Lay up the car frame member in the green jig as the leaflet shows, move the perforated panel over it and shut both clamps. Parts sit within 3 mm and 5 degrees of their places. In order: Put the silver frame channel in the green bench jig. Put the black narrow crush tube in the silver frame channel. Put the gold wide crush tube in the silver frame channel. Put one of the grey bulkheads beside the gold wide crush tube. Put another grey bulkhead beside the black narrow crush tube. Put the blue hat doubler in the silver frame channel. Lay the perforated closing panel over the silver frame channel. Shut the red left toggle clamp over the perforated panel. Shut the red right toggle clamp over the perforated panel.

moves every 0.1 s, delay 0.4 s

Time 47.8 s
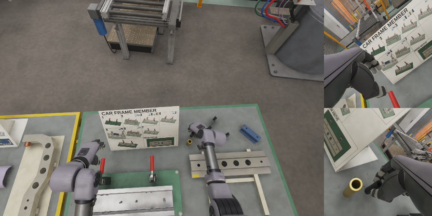C563 R549727324500600500446500584016t515531625i522562625m505561626r489540566l473537560e553647232 L431677285500600500499500400044t515483624i523424625m505424625r489460566l473463559e439645183 E500564

Rm500491497r500500497
Rr500500497l500500498
Rr500500497l500500498
hold
Rr500501497l500501498
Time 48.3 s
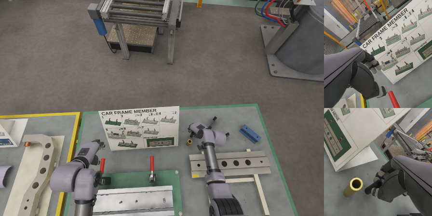C563 R549727324500600500446500584014t515533624i522562625m505562625r489540562l473537556e553647232 L431677285500600500499500400044t515483624i523424625m505424625r489460566l473463559e439645183 E500564

hold
hold
R500495500m500492496r500501499l500501498
R501490500
R500485500
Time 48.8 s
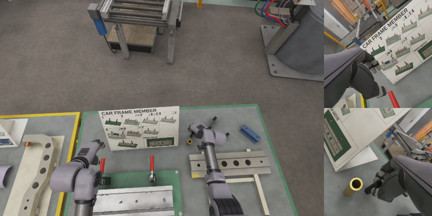C563 R549727324500600500446500584014t515533624i522562625m505562625r488541557l473538553e553647232 L431677285500600500499500400044t515483624i523424625m505424625r489460566l473463559e439645183 E500564

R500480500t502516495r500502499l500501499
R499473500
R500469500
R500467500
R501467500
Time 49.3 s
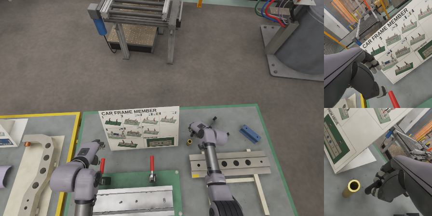C563 R549722324500600500446500584014t515533624i522562625m505561625r488542556l472539551e553648229 L431677285500600500499500400044t515483624i523424625m505424625r489460566l473463559e439645183 E500564

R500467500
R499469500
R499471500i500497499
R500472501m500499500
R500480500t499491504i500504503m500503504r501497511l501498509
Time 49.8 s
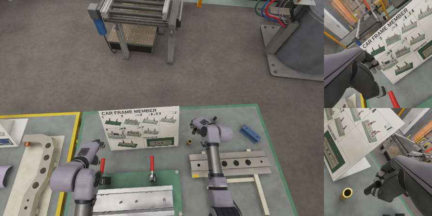C563 R549704324500600501446500584000t516543621i521556623m505556622r488543556l472540551e552648226 L431677285500600500499500400044t515483624i523424625m505424625r489460566l473463559e439645183 E500564

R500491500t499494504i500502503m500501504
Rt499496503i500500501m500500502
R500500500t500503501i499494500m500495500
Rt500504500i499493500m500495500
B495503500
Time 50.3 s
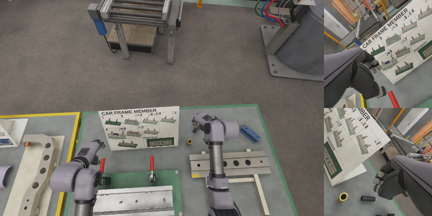C563 R549693324500600500446500584003t515540624i521559626m505556625r489540564l473538557e551648226 L431677285500600500499500400044t515483624i523424625m505424625r489460566l473463559e439645183 E500564

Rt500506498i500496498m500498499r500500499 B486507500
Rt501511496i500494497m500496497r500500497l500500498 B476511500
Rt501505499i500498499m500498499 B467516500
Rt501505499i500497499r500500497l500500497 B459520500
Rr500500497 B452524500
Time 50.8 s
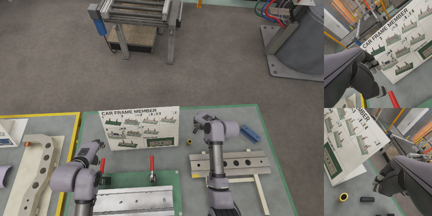C563 R548693323500600500446500584000t515542625i521552626m505551625r489540566l473538560e550648224 L430677284500600500499500400044t515483624i523424625m505424625r489460566l473463559e438646181 E500564

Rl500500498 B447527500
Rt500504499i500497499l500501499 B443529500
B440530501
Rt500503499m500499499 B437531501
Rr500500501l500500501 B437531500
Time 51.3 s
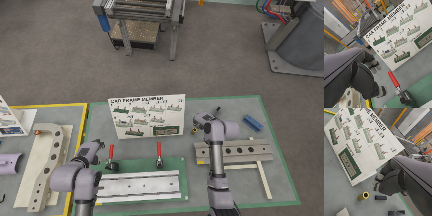C563 R550696312500600500446500584000t515543625i521553626m505551625r489541561l473538556e552651214 L431680273500600500499500400044t515483624i523424625m505424625r489460566l473463559e439649171 E500564

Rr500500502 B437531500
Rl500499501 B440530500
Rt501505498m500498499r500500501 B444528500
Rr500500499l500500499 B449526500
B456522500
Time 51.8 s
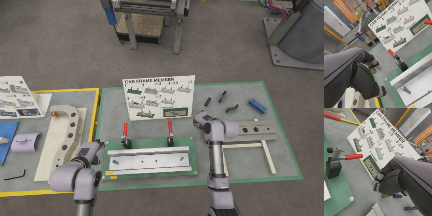C564 R545697312500600500445500584000t515543625i521553626m505551625r489540562l473539556e548653214 L427681273500600500500500400044t515483624i523424625m505424625r489460566l473463559e436650170 E500564

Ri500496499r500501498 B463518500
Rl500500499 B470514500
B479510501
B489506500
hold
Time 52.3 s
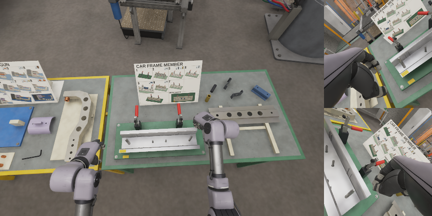C564 R549703314500600500445500584000t515543624i521553626m505551625r489541562l473538556e552658216 L431686275500600500500500400044t515483624i523424625m505424625r489460566l473463559e440655172 E500564

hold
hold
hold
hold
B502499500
